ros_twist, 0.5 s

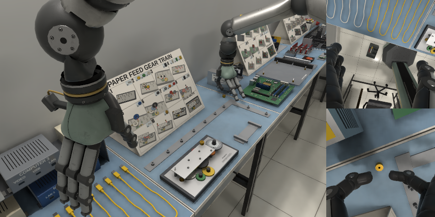R 501 -501 833, -4 2 -100, -87 49 4, 25, tips 0 -22 129, 23 101 131, 0 21 130, -23 102 129. L 474 339 1120, 0 0 -100, 0 -100 0, 126, tips 0 76 145, 23 -74 147, 0 -74 147, -23 -74 147. Base. Camera 233 533 1426, 44 -71 -55, -87 -49 -5

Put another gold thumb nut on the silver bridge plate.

right_twist: {linear: {x: -0.001, y: 0.000, z: -0.015}, angular: {x: 0.00, y: 0.00, z: 0.00}}
right_gripper: {position: 0.025}
right_thumb: {thumb_x: 0.000, thumb_y: 0.000, thumb_z: 0.000}
right_index: {index_x: 0.000, index_y: 0.000, index_z: 0.000}
right_middle: {middle_x: 0.000, middle_y: 0.000, middle_z: 0.000}
right_ring: {ring_x: 0.000, ring_y: 0.000, ring_z: 0.000}
left_twist: {linear: {x: 0.000, y: 0.000, z: 0.000}, angular: {x: 0.00, y: 0.00, z: 0.00}}
left_gripper: {position: 0.126}
left_thumb: {thumb_x: 0.000, thumb_y: 0.000, thumb_z: 0.000}
left_index: {index_x: 0.000, index_y: 0.000, index_z: 0.000}
left_middle: {middle_x: 0.000, middle_y: 0.000, middle_z: 0.000}
left_ring: {ring_x: 0.000, ring_y: 0.000, ring_z: 0.000}
cmd_vel: {linear: {x: 0.000, y: 0.000}, angular: {z: 0.000}}
